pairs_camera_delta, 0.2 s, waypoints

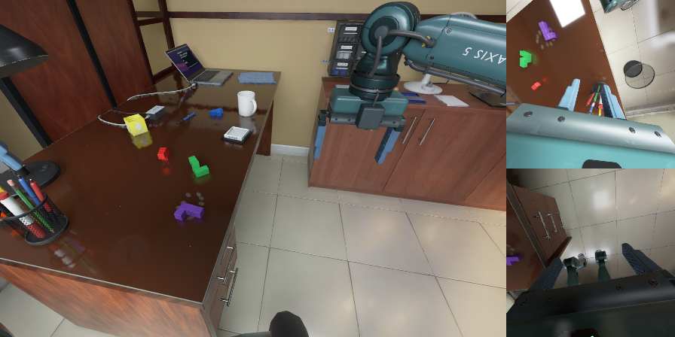R 189 -29 428, 0 78 62, 99 8 -11, 110. L -373 3 307, 11 68 73, -72 56 -41, 40. Base. Camera 440, 0 -78 -62

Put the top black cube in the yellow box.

R: position x=+0 y=+0 z=+0 | L: position x=-39 y=+5 z=-6 rotation rx=+0.5 ry=-7.5 rz=-9.8 | base forward=+0 left=+0 turn_left=+0.0
